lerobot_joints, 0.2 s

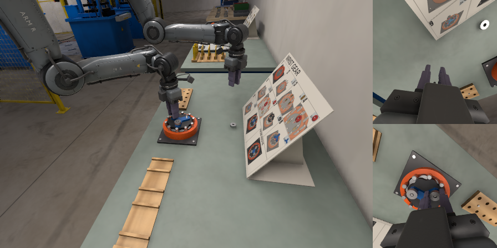R joints -5 -4 -56 87 70 -83 121, 261 18 77, 1 0 -100, -70 71 0, 25. L joints 15 1 4 76 -33 -91 -16, 507 236 120, 0 0 -100, -70 -71 0, 24. Torso joints 681. Base. Camera 467 -615 506, -19 78 -59, 98 18 -7
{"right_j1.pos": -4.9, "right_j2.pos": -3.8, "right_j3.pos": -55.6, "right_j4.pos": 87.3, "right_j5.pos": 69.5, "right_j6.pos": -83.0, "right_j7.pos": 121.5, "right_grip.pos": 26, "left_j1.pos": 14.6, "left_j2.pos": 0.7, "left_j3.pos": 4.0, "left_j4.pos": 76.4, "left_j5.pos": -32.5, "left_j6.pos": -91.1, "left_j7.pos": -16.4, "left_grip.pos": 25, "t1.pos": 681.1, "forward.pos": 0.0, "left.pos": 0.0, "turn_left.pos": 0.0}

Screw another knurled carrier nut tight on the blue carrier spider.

{"right_j1.pos": -4.7, "right_j2.pos": -3.7, "right_j3.pos": -55.9, "right_j4.pos": 87.3, "right_j5.pos": 69.9, "right_j6.pos": -83.3, "right_j7.pos": 123.6, "right_grip.pos": 42, "left_j1.pos": 14.6, "left_j2.pos": 0.7, "left_j3.pos": 4.1, "left_j4.pos": 76.4, "left_j5.pos": -32.6, "left_j6.pos": -91.2, "left_j7.pos": -16.4, "left_grip.pos": 25, "t1.pos": 680.8, "forward.pos": 0.1, "left.pos": -0.1, "turn_left.pos": 0.0}
